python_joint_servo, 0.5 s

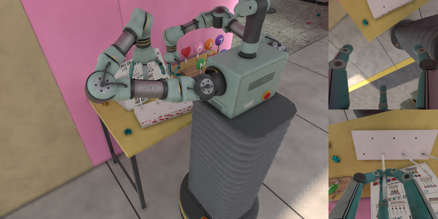R joints 103 4 -107 84 132 -90 51, 494 47 259, 0 0 -100, 61 79 0, 4, tips 0 -9 147, 11 6 147, -7 4 147. L joints 142 74 -95 133 -105 146 -82, 242 340 469, 0 0 -100, 0 -100 0, 142, tips 0 82 147, 71 -41 147, -71 -41 147. Torso joints 419. Base. Camera -475 684 988, 65 -38 -66, -54 -84 -4
right.servo_j([1.804, 0.063, -1.872, 1.471, 2.298, -1.573, 0.895])
right.gripper.move(0.004)
right.move_thumb(0.000, -0.009, 0.147)
right.move_index(0.011, 0.006, 0.147)
right.move_middle(-0.007, 0.004, 0.147)
left.servo_j([2.486, 1.293, -1.650, 2.320, -1.832, 2.553, -1.424])
left.gripper.move(0.142)
left.move_thumb(0.000, 0.082, 0.147)
left.move_index(0.071, -0.041, 0.147)
left.move_middle(-0.071, -0.041, 0.147)
torso.move(0.419)
base.move(0.000, 0.000, 0.000)

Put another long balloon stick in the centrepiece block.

right.servo_j([1.774, 0.059, -1.882, 1.475, 2.259, -1.549, 0.899])
right.gripper.move(0.000)
right.move_thumb(0.000, -0.008, 0.146)
right.move_index(0.009, 0.004, 0.145)
right.move_middle(-0.005, 0.003, 0.146)
